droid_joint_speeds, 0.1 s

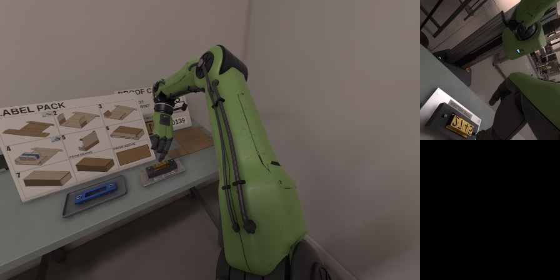R joints -39 141 68 96 8, 480 -355 106, 27 32 -91, -81 59 -3, 34, tips 15 13 125, 15 80 126, 6 43 74, -10 40 66. Torso joints 507. Base. Head -58 31. Camera 97 -77 425, 45 -73 -52, -85 -52 0

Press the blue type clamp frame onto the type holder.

[-0.03, 0.00, -0.04, 0.03, -0.01, 0.65, 0.000, 0.000, 0.000, 0.000, 0.000, 0.000, 0.000, 0.000, 0.000, 0.000, 0.000, 0.000, 0.000, 0.000, 0.000, 0.00, 0.00, 0.00]
